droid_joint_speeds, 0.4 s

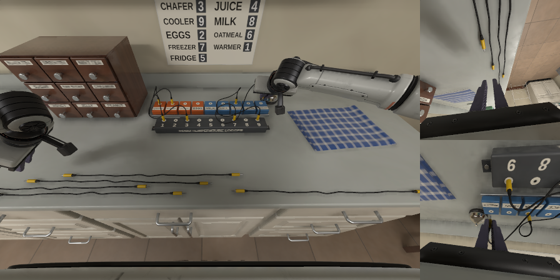R joints 90 37 -99 86 47 -61 72, 704 -233 85, 71 -12 -70, 16 99 0, 9. L joints 116 74 -128 120 57 -107 -47, 369 534 85, -1 71 -71, -100 -1 0, 17. Torso joints 400. Base. Head 0 50. Camera 147 0 450, 64 0 -77, 0 -100 0

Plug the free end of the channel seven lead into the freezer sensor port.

[-0.04, 0.00, 0.00, -0.02, -0.03, 0.03, 0.02, 1.00, 0.00, 0.00, 0.00, 0.00, 0.00, 0.00, 0.00, 0.87, 0.000, 0.000, 0.000, 0.000, 0.00, 0.00]
